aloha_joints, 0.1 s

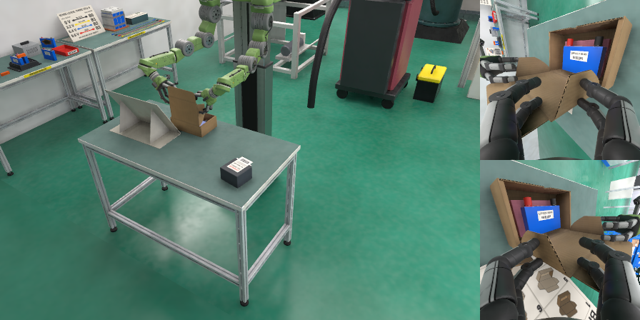R joints 10 24 50 18 92 -123 -51, 621 -104 202, -1 76 -66, 2 66 76, 61, tips 19 -39 147, 18 38 147, -18 37 146, -18 -38 147. L joints 9 22 44 30 93 -125 -46, 619 93 199, 1 -75 -66, -3 66 -75, 60, tips 18 38 147, 18 -37 147, -18 -38 147, -18 38 147. Torso joints 772. Base. Camera 2087 1402 1182, -67 -47 -58, -56 83 -3
[0.158, 0.390, 0.775, 0.516, 1.628, -2.185, -0.798, 0.47, 0.018, 0.038, 0.147, 0.018, -0.037, 0.147, -0.018, -0.038, 0.147, -0.018, 0.038, 0.147, 0.177, 0.426, 0.867, 0.314, 1.599, -2.151, -0.891, 0.48, 0.019, -0.039, 0.147, 0.018, 0.038, 0.147, -0.018, 0.037, 0.146, -0.018, -0.038, 0.147, 0.772, 0.000, 0.000, 0.000]

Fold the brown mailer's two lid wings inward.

[0.156, 0.392, 0.774, 0.512, 1.631, -2.184, -0.795, 0.46, 0.019, 0.035, 0.146, 0.018, -0.038, 0.147, -0.018, -0.038, 0.147, -0.018, 0.038, 0.147, 0.177, 0.418, 0.874, 0.319, 1.598, -2.149, -0.889, 0.47, 0.019, -0.037, 0.147, 0.018, 0.038, 0.147, -0.018, 0.037, 0.146, -0.018, -0.038, 0.147, 0.772, 0.000, 0.000, 0.000]
